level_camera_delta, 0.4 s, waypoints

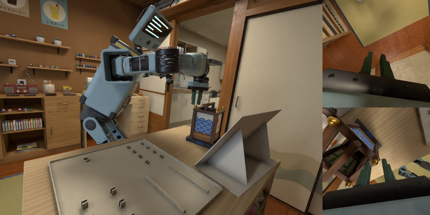R 214 121 847, 0 100 0, -92 0 -40, 29. L 78 120 1528, 0 100 0, -3 0 100, 20. Base. Camera 360, 2 19 98, 100 -9 0

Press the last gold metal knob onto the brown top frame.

R425446464499500501500 L500500500 B500500500
